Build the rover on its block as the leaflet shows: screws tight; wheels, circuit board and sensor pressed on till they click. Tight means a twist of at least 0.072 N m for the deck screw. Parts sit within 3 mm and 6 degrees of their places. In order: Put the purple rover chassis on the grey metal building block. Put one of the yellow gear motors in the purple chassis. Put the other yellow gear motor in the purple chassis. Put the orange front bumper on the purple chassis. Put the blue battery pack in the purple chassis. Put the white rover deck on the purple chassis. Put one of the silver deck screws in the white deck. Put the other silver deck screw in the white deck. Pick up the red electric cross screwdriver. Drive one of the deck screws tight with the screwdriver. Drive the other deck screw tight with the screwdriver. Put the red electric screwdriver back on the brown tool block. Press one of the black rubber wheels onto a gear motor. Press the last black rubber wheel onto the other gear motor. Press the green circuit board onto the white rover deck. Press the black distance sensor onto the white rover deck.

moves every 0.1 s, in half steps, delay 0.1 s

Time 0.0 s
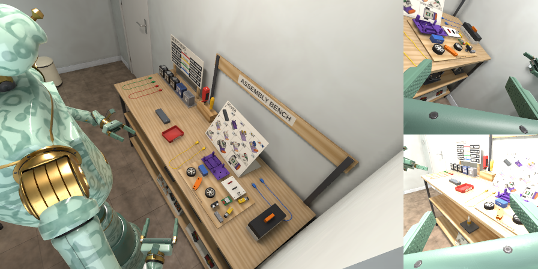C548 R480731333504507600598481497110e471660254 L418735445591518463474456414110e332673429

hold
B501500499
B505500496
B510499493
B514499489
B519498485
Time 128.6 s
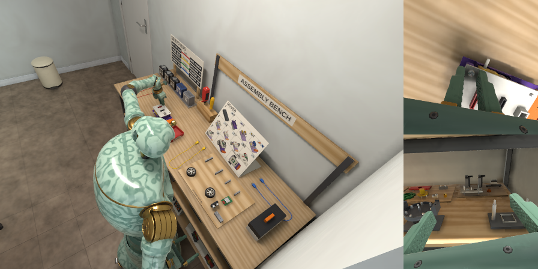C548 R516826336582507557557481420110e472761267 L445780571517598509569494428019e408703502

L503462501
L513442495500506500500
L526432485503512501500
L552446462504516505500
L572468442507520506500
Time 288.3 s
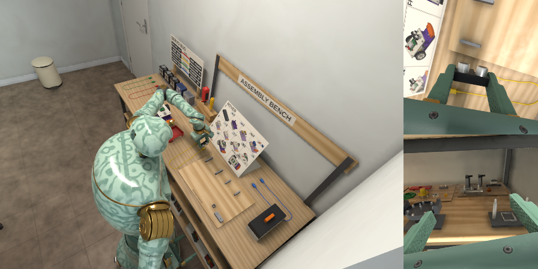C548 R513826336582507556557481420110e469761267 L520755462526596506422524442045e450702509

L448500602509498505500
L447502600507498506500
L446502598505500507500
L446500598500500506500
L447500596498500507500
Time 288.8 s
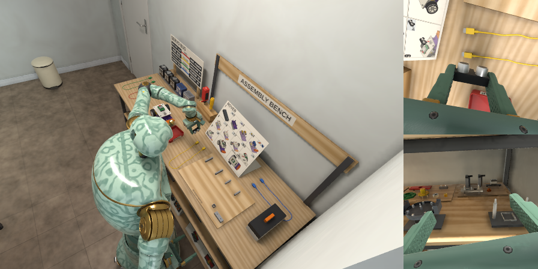C548 R513826336582507556557481420110e469761267 L507755489522597511421524443045e425702509

L447502594494500507500
L444502593491502506500
L442502592489502504500
L441504590489502504500
L439504586487502505500
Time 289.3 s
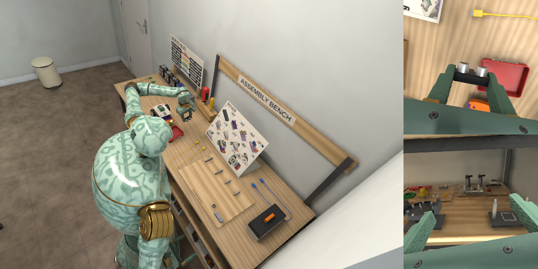C548 R513826336582507556557481420110e469761267 L492756514517599503420515443045e410701505

L438506582484504504500e476504492
L432508578484504502500e483504494
L427510576485502500500e483504494
L421514566485502500500
L415522557485504500500
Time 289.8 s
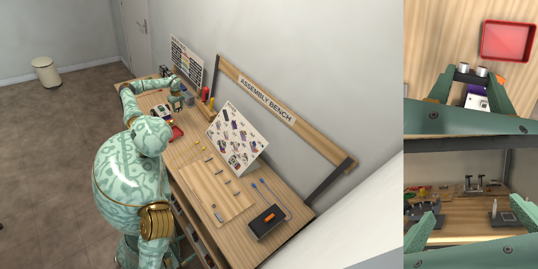C548 R513826336582507556557481420110e469761267 L474758535515598488418505443045e404702503

L420530549487502501500
L432538540492502501500
L456538526
L479534513500500500500
L493520503
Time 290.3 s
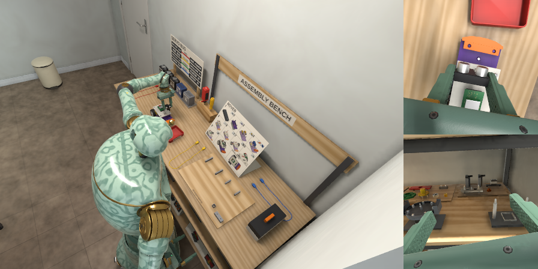C548 R513826336582507556557481420110e469761267 L457767546514597479417500445045e404702502

hold
L500498500500500500500
L500498500
L499500498
L490502491
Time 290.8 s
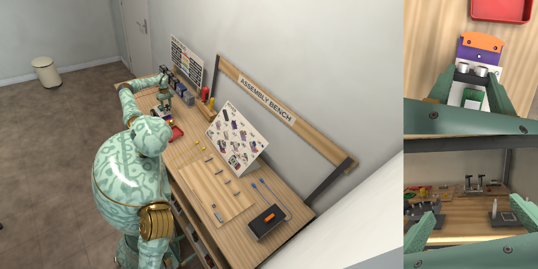C548 R513826336582507556557481420110e469761267 L457769546514597479417500444045e404702502

L480504487
L480510488
L488514492498500501500
hold
hold
